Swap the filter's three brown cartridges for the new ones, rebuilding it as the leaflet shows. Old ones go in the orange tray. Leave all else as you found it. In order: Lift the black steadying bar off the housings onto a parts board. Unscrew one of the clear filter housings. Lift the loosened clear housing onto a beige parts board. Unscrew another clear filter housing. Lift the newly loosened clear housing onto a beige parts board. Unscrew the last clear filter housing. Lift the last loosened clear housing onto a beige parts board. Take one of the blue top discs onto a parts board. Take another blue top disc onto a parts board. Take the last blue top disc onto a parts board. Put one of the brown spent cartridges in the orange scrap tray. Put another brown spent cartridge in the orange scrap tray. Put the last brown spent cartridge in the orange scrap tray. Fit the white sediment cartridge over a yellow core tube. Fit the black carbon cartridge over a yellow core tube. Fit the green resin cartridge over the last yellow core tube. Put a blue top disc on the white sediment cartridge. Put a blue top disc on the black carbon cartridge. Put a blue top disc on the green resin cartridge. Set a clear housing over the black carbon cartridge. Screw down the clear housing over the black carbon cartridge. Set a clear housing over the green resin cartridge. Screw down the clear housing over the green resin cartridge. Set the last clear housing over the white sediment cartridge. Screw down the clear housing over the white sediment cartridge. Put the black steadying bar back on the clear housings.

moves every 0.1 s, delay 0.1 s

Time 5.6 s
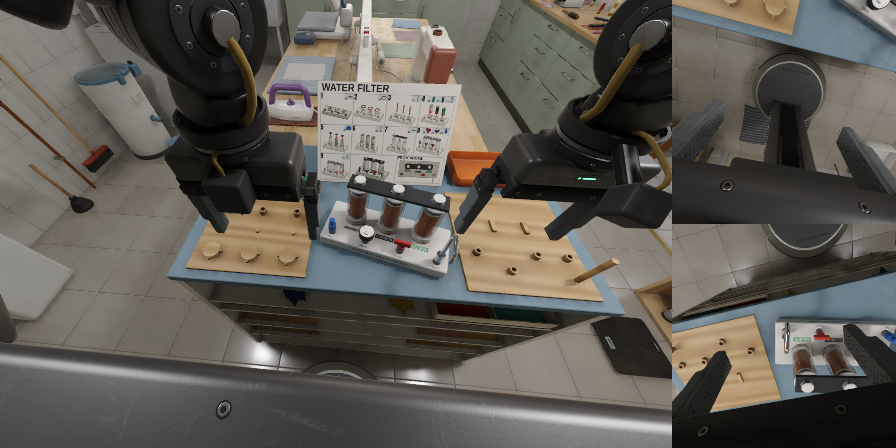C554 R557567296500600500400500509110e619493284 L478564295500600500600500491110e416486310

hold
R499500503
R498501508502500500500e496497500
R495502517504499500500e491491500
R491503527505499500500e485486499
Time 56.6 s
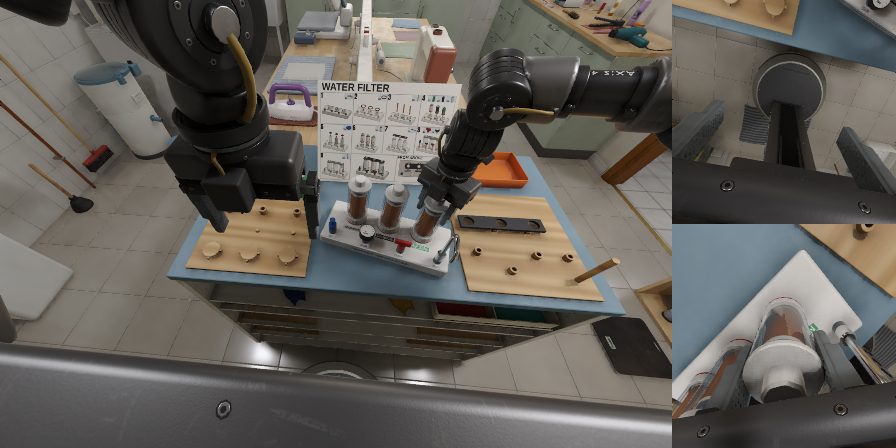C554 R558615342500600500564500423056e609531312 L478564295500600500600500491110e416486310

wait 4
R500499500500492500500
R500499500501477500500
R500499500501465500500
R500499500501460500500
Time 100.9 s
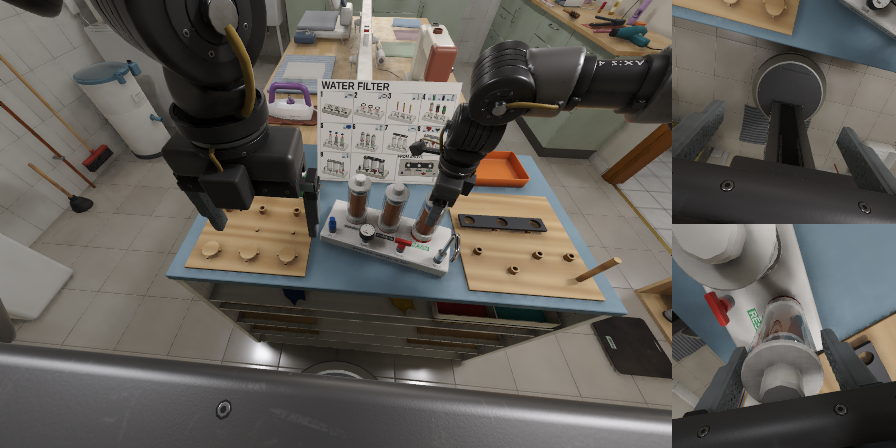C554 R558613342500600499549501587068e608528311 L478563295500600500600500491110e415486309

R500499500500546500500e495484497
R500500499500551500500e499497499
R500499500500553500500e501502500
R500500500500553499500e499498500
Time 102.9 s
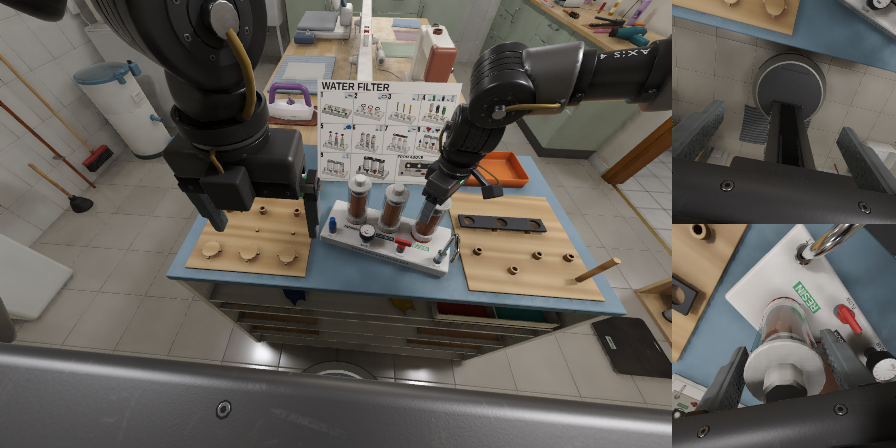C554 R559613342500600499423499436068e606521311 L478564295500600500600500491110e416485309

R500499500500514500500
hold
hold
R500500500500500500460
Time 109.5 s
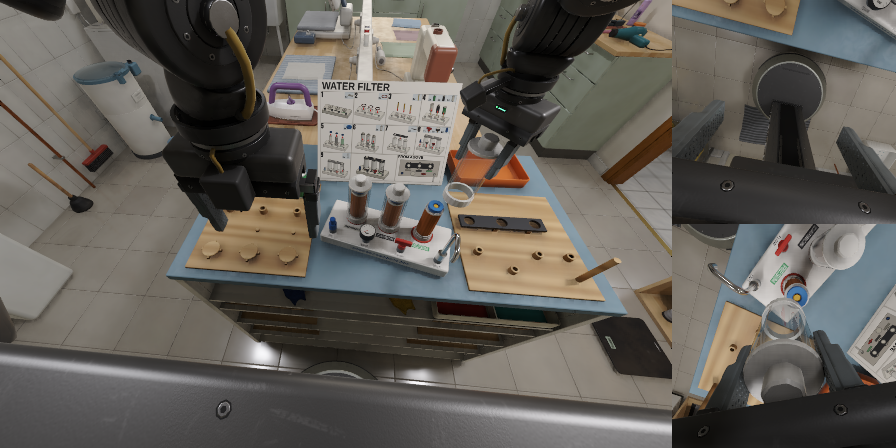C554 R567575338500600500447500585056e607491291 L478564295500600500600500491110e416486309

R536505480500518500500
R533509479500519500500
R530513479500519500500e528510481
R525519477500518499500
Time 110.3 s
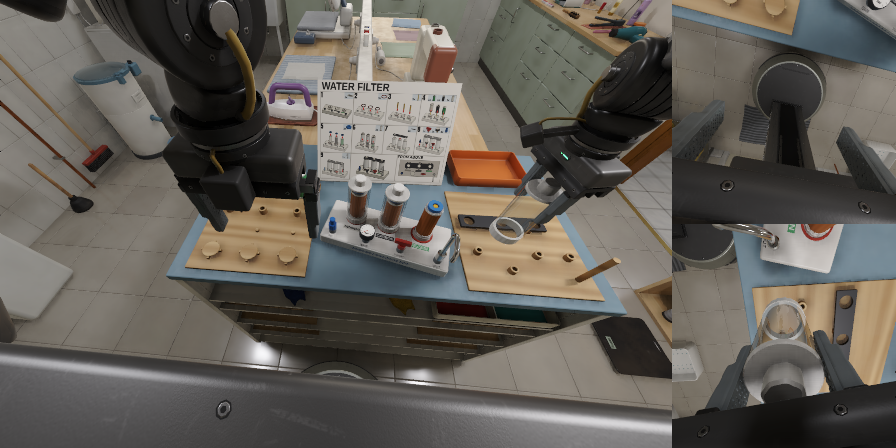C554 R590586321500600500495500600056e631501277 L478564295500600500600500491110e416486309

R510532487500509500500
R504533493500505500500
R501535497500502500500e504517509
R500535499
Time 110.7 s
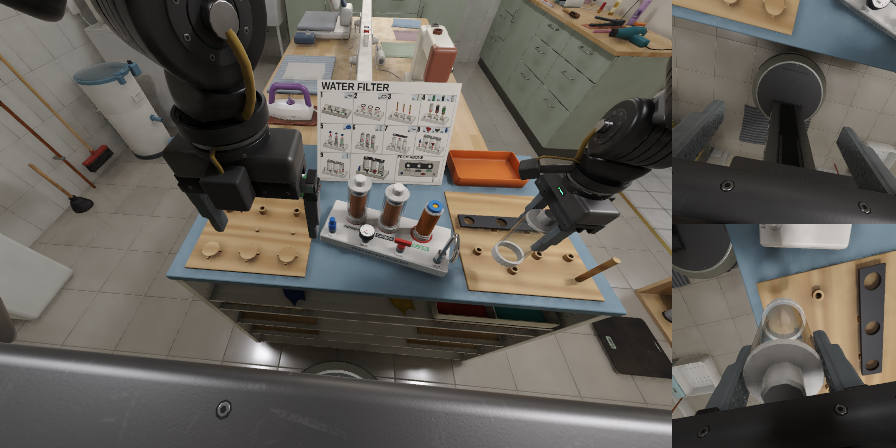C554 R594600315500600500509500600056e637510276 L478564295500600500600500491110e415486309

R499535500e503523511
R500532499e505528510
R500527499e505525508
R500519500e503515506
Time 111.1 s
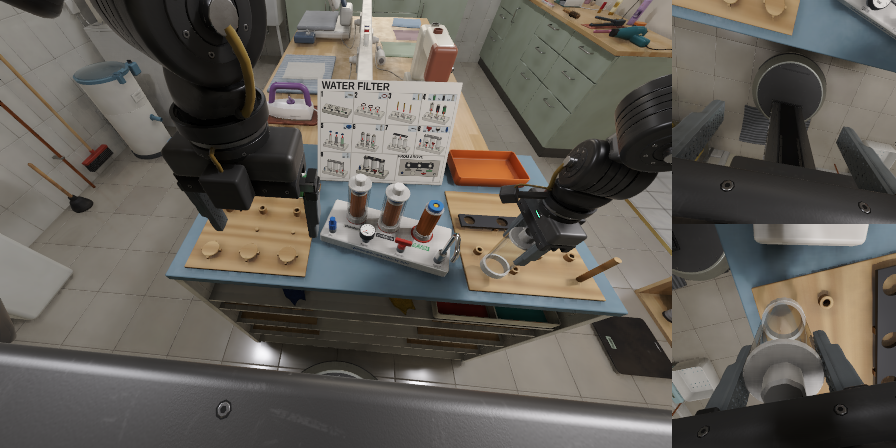C554 R595613315500600499509501600056e638518281 L478563295500600500600500491110e415485309

R500513500
hold
hold
hold
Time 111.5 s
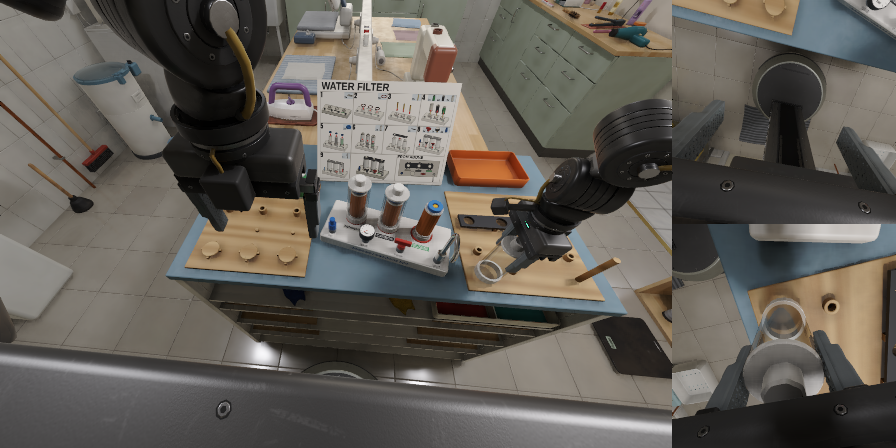C554 R595620315500600500509500600056e639524283 L478564295500600500600500491110e415486309

hold
R500500500
hold
R499502500
R499503500
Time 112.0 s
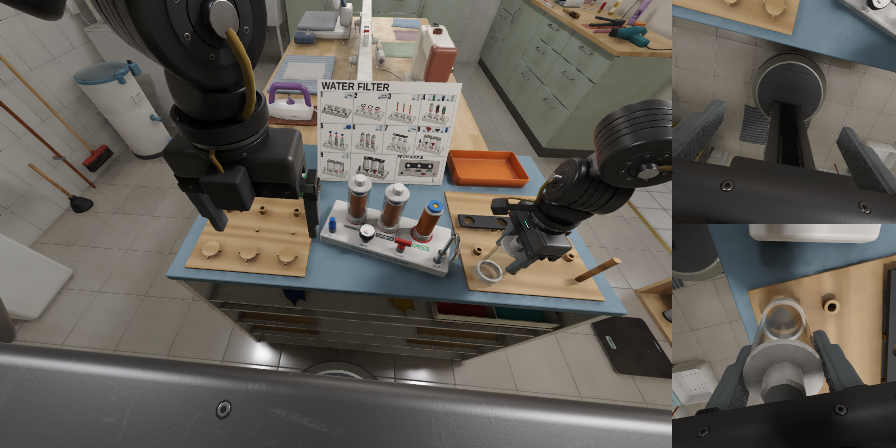C554 R595620315500600500509500600056e639524283 L478564295500600500600500491110e415486309

R500503500
R500503500
R500503500
R500503500
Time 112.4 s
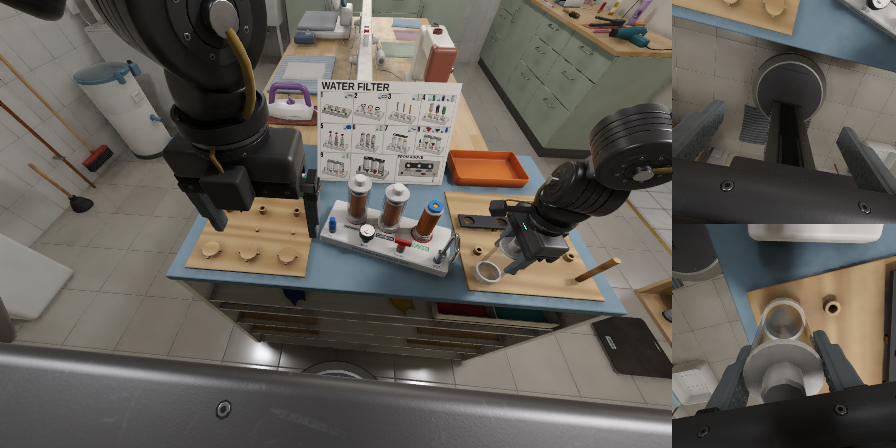C554 R594621315500600500509500600056e639524283 L478564295500600500600500491110e415486309

R500503500
R500503500
R499503500
R499503499
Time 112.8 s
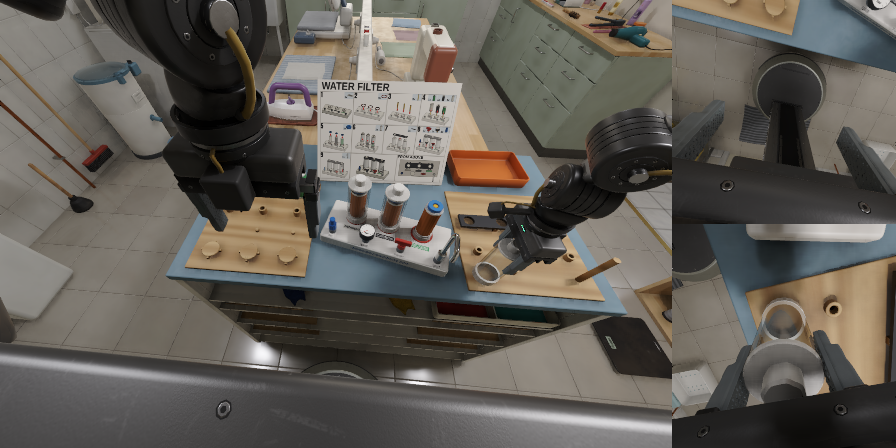C554 R595622315500600500509500600056e639525284 L478564295500600500600500491110e415486309

R500499500
R500499500
hold
hold
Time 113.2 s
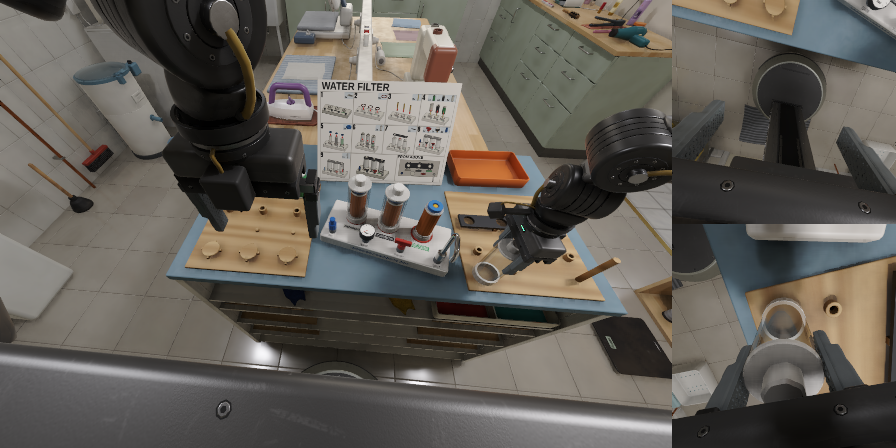C554 R595622315500600500509500600056e639525284 L478564295500600500600500491110e415486309

hold
hold
R500500499500500500519
hold
hold
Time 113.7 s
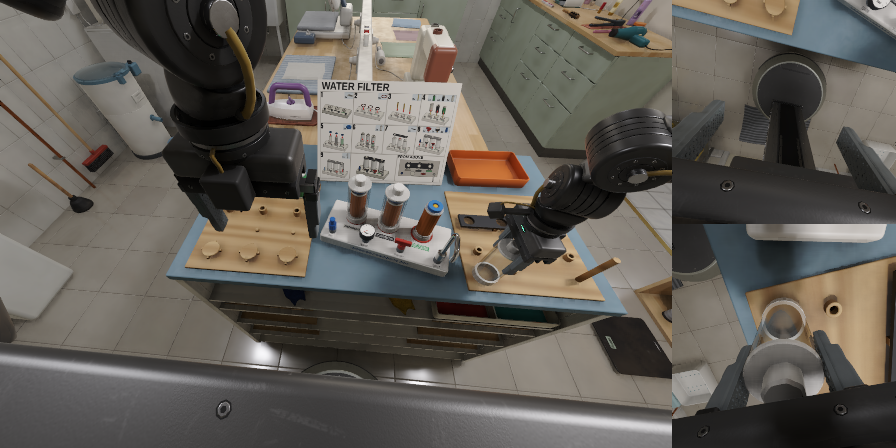C554 R595622315500600500509500600056e639526284 L478564295500600500600500491110e416486309

hold
R499500500
hold
hold
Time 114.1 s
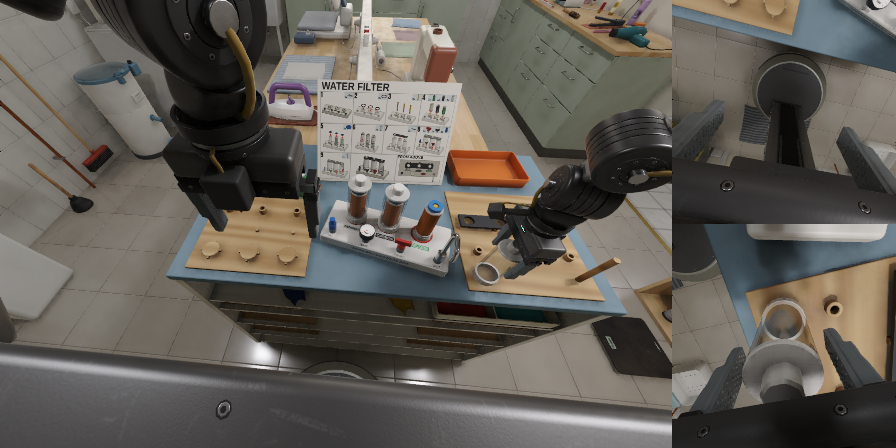C554 R595623315500600500509500600075e639526284 L478564295500600500600500491110e415486309

hold
R500496500
R500491500
R500483500
R500476499
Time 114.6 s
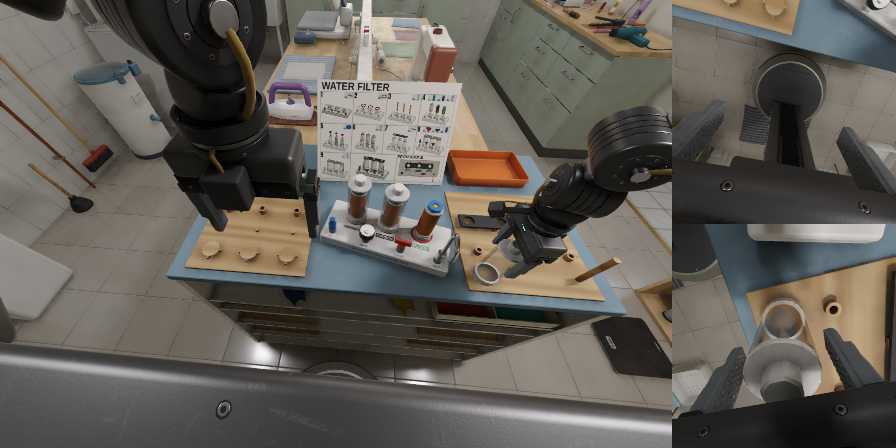C554 R594621315500600500509500600075e639525283 L478564295500600500600500491110e415486309

R500469499
R500465500
R500464500500502500500
R499466501500505500500e497479490
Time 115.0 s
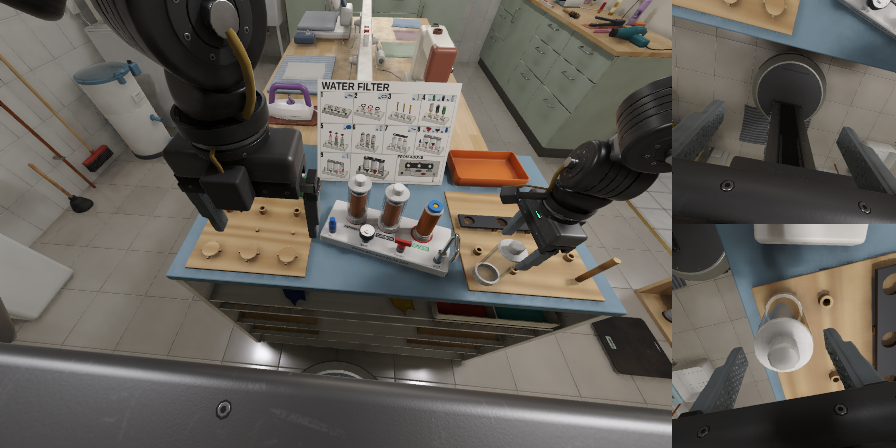C554 R595610315500600500509500600075e639519280 L478564295500600500600500491110e416486309

R496471502500513500500e494480494
R494477504500521500500
R491483506499530500500
R489487509499536500504
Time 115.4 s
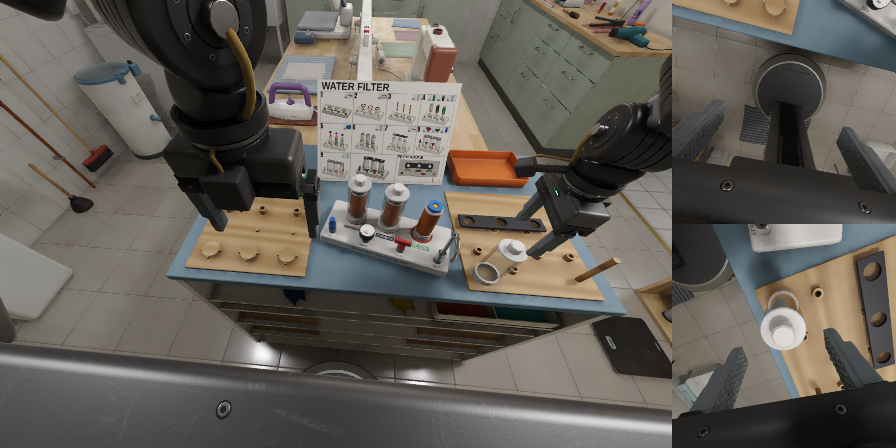C554 R593598316500600501526499597075e638511277 L478564295500600500600500491110e416486309

R487490510500540500500
R487492509500541500500e489492509
R488491509500542500500e488491509
R488491509500542500500e488492509
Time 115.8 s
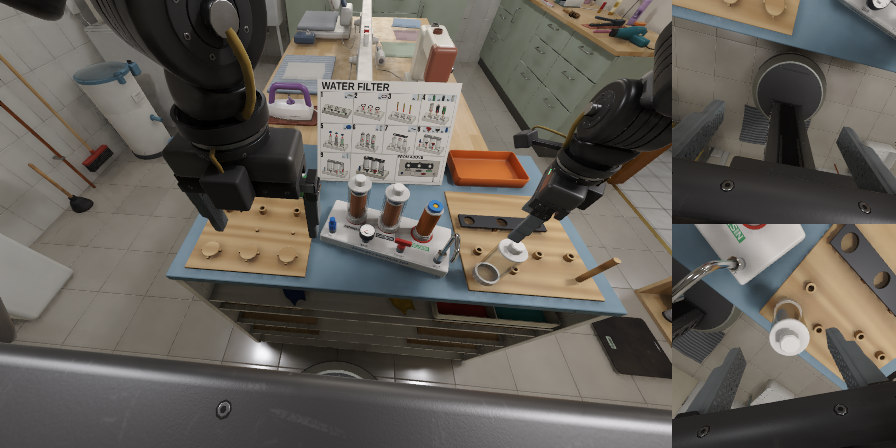C554 R589594319500600500571500571079e634509280 L478564295500600500600500491110e415486309

R486491509500543500500e488494509
R485493510500542500500e484487508
R483494511500542500503e482486509
R481496512501542500500e482490512
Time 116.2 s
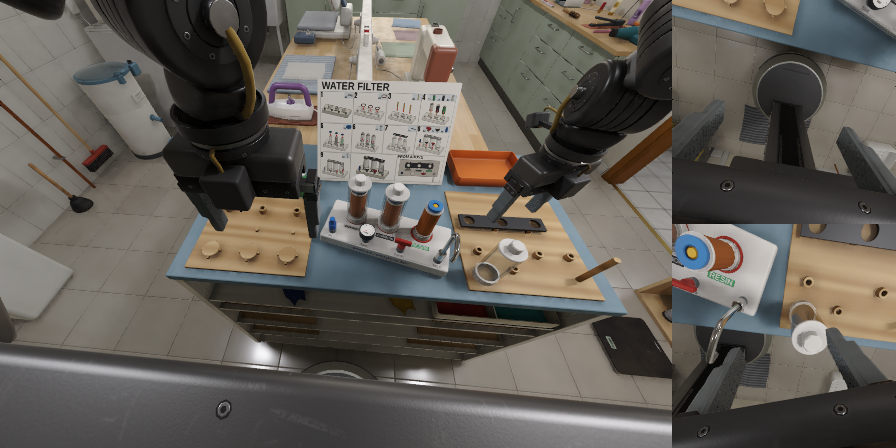C554 R583590323500600500598500520079e628505284 L478563295500600500600500491110e415485309

R478498512500543500495e482497516
R476499513500542500500e481499518
R475500514500542500500e480500519
R475501514500542500500e480501518
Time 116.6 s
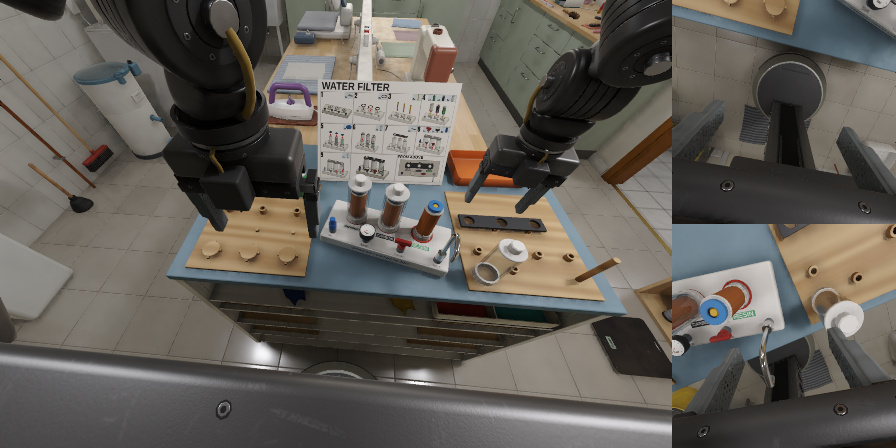C554 R575589328500600500593500462078e621502290 L478563295500600500600500491110e416486309

R475500514500543500500e480501517
R476500513500542500500
R476499513501542500500
R476500513500542500500
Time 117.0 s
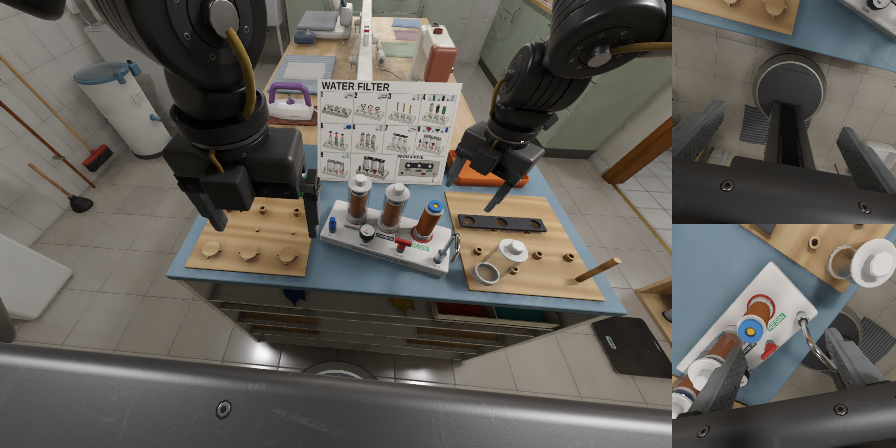C554 R565589334500600500557500418077e612503297 L478563295500600500600500491110e416485309

R475501513500542500500e476497513
R475503513500542500500e474494511
R476503512501543500500e477498511
R477504511500543500500e481506513
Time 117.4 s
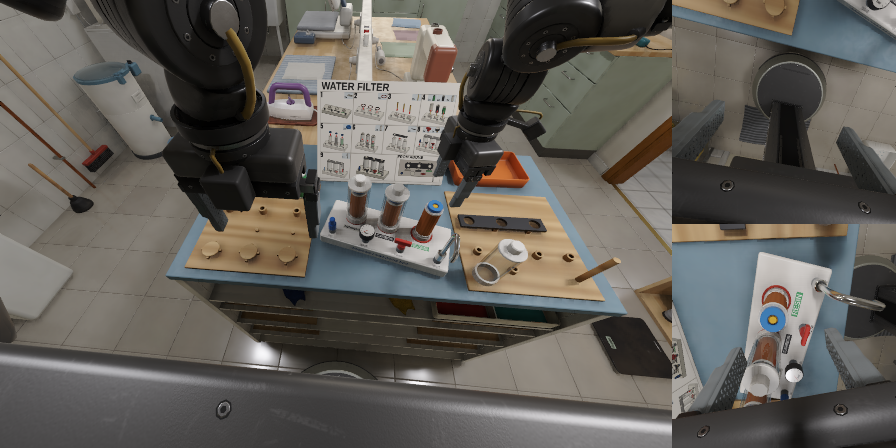C554 R556590339500600500503500400077e603502303 L478564295500600500600500491110e415486309

R478504511500542501500e481509513
R478505512500542501500e480508512
R477505511501542500500e476502510
R477504511500542500500e476501509
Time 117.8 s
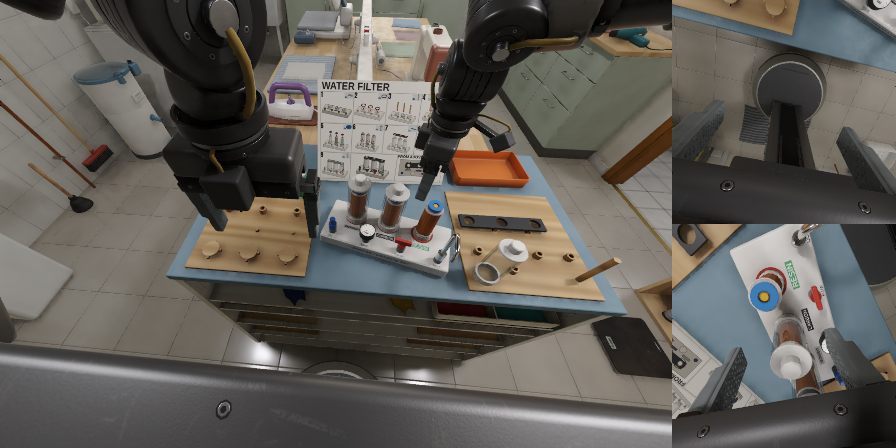C554 R547591343500600500447500415077e595505308 L478563295500600500600500491110e415485309

R478504509500538500500
R482504508500533500500
R487503506501524500500
R493501505501515500500
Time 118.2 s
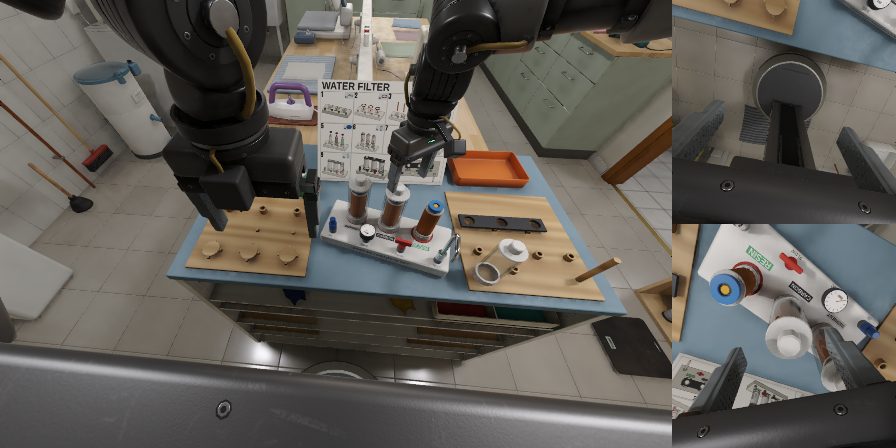C554 R539593347500600500412500453077e586507312 L478563295500600500600500491110e416486309

R497500502500507500500
hold
hold
hold
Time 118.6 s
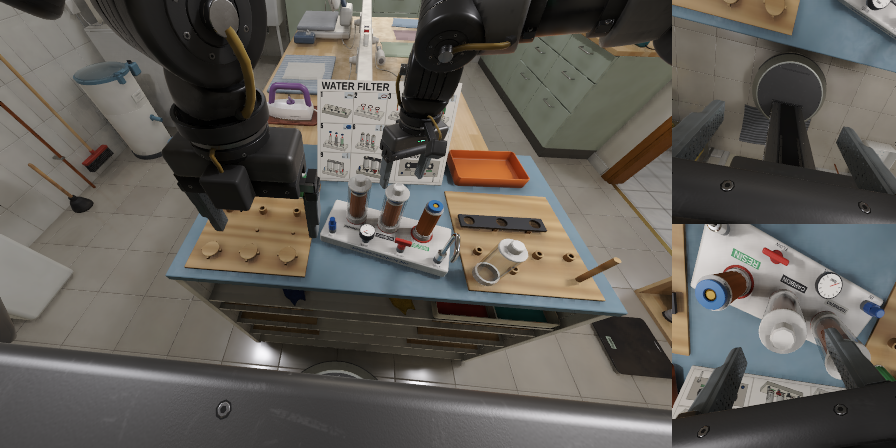C554 R536593349500600500406500466077e584508313 L478563295500600500600500491110e416486309

R500500500
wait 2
R500503500500500500503
R500506500500500500496
R500512501
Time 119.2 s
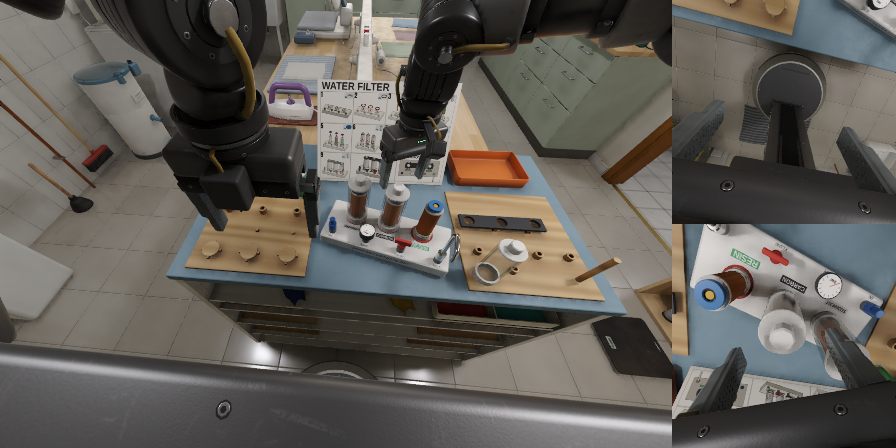C554 R536594349500600500406500466080e584508313 L478563295500600500600500491110e416486309

R500516501500501501490
R501521501
R501524501
R501526501e499514506
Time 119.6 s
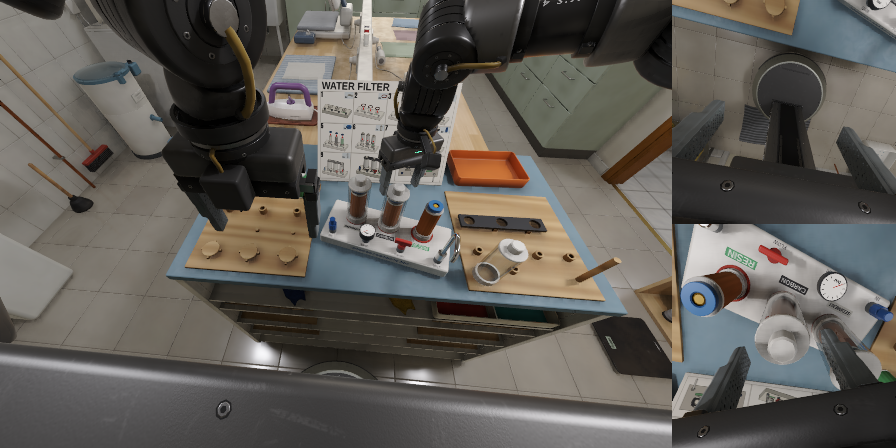C554 R537601349500600500406500467070e585512315 L478563295500600500600500491110e416485309

R500526501
R500523501
R500519501501500500503
R500514500
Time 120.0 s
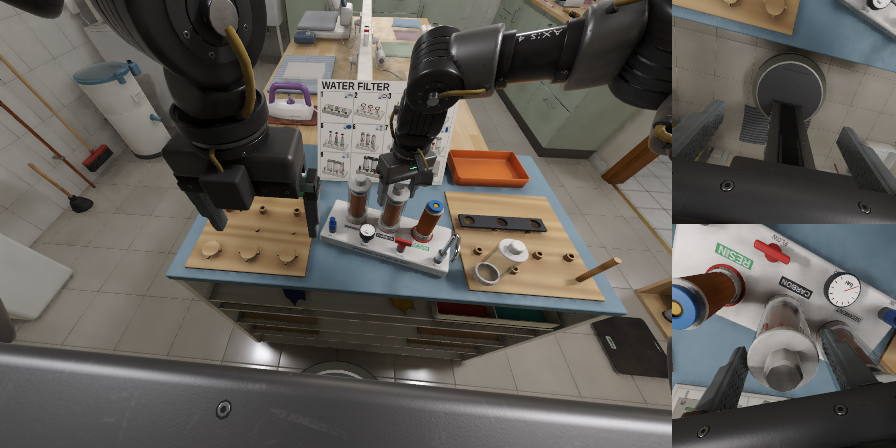C554 R537610350499600500406499467070e585518317 L478563295500600500600500491110e416485309

R500509500
R500504500500500500495
hold
hold
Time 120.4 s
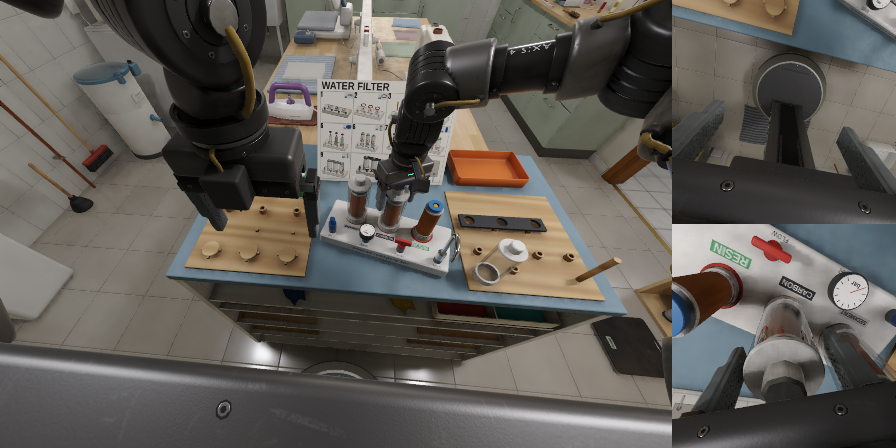C554 R537614350500600500406500467073e585521318 L478563295500600500600500491110e415485309

R500500499500500500505
hold
R500500500
hold
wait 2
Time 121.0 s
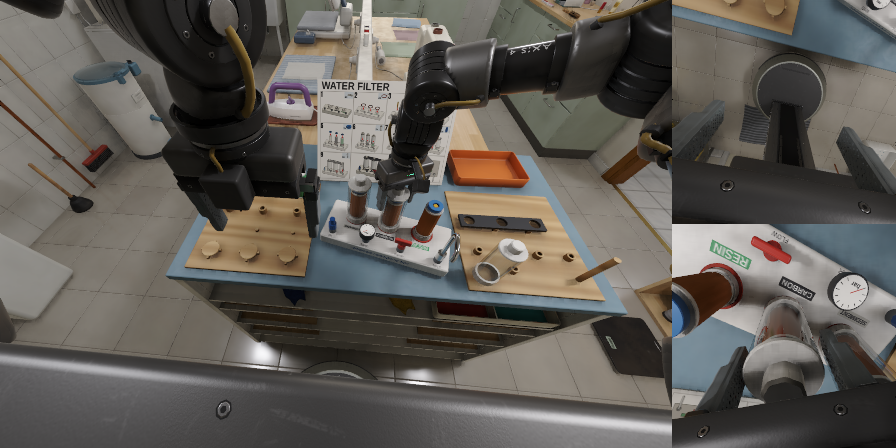C554 R537614350500600500406500467068e585521318 L478563295500600500600500491110e415485309

R500500500500500500460
R500500500500500500460
R500500500500500500460
hold
R500500500500500500460
R500500500500500500490
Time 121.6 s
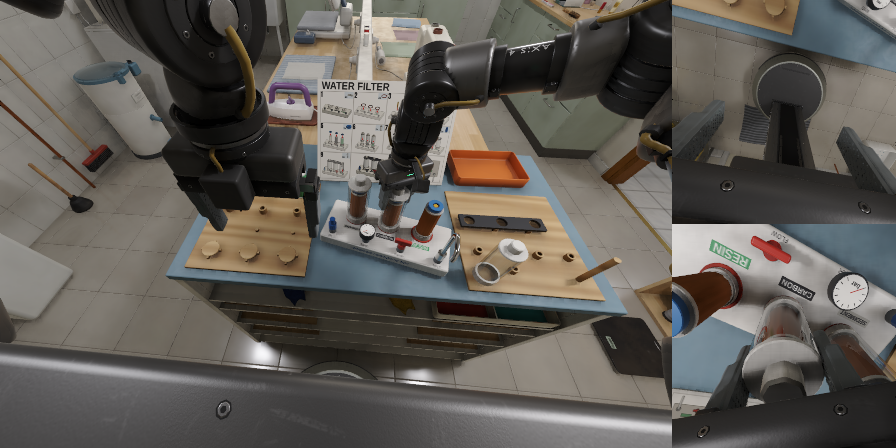C554 R537614350500600500406500467056e585521318 L478563295500600500600500491110e415485309

R500500499500499500490
R500500499500497500490
R500500499500494500500
R500499499500491500500
R500499499500487500500
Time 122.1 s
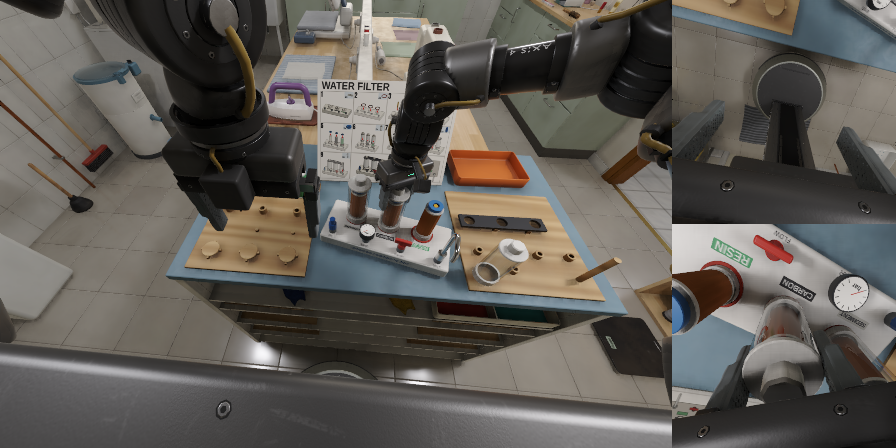C554 R537614350500600500407500463056e585521318 L478563295500600500600500491110e416485309

R500499499500483500500
R500499499500478500500
R500499499500473500500e497492498
R500499499500466500500e496490498
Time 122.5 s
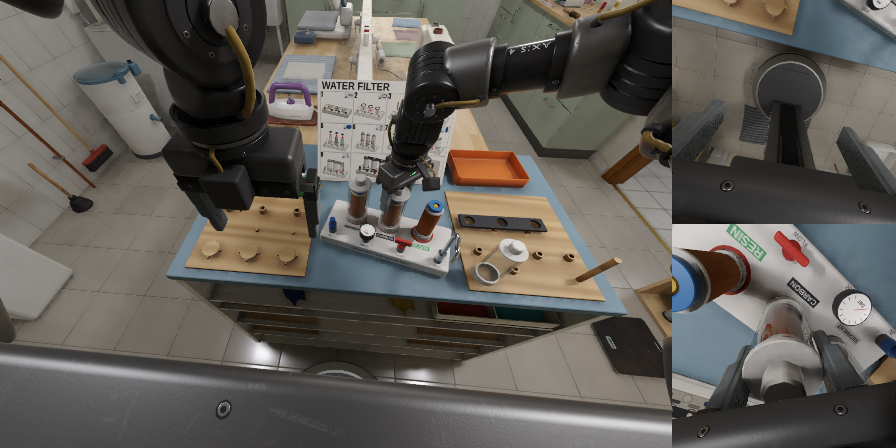C554 R536614350500600500419500441056e584520318 L478563295500600500600500491110e416485309

R501499500500460500500e496490497
R501499500500455500500e495490497
R501499500500451500500e495490497
R501499500501448500500e494489497
